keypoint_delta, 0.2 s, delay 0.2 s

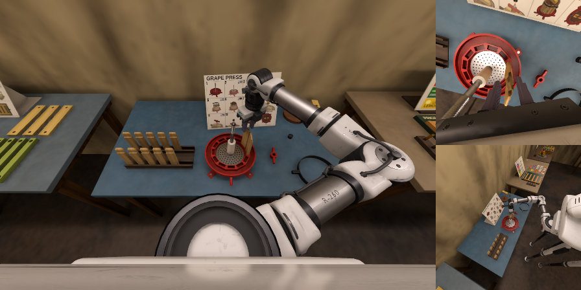R 133 505 457, -1 100 0, 87 1 50, 32. Base. Head 0 54. Camera 1466, 0 81 58, 100 0 0

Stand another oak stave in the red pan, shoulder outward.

R434478515505501491493501507 B500500500
